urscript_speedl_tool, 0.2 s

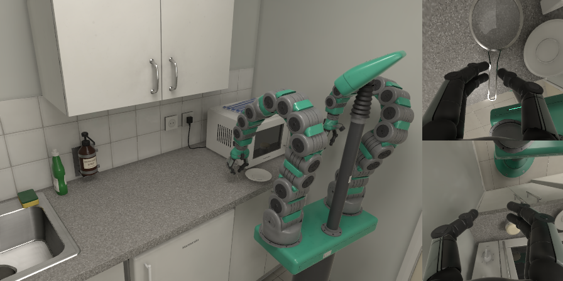R 658 688 1580, 0 100 0, -84 0 -54, 50, tips 0 -34 146, 12 33 147, -12 33 147. L 164 783 1421, -6 97 22, 97 0 26, 14, tips 0 17 145, 12 -14 147, -12 -14 147. Camera 870, 2 40 92, 100 -5 0

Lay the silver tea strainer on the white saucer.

speedl(in_tool([0.000, 0.000, 0.000, 0.00, 0.00, 0.00]), a=5) # right
rq_move(154) # right
set_thumb([0.000, 0.000, 0.000]) # right
set_index([0.000, 0.000, 0.000]) # right
set_middle([0.000, 0.000, 0.000]) # right
speedl(in_tool([-0.031, 0.066, -0.008, 0.15, -0.01, -0.66]), a=5) # left
rq_move(255) # left
set_thumb([0.000, 0.000, 0.000]) # left
set_index([0.000, 0.000, 0.000]) # left
set_middle([0.000, 0.000, 0.000]) # left
